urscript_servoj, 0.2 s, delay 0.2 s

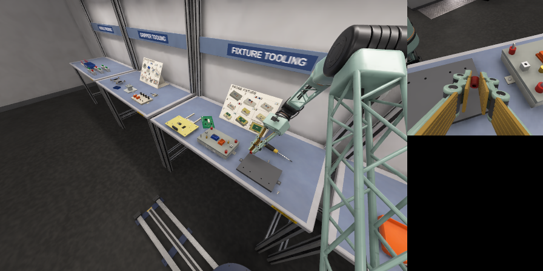R joints -5 57 84 26 85 -147, 695 209 954, -68 38 -63, 59 79 -16, 16. Torso joints 155. Camera 54 245 1590, 66 32 -68, 43 -90 0
servoj([-0.0914, 0.9866, 1.4734, 0.4556, 1.4856, -2.5702])
rq_move(232)
set_torso([0.155])

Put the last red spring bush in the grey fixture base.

servoj([-0.3068, 0.9905, 1.3427, 0.2631, 1.5314, -2.0699])
rq_move(242)
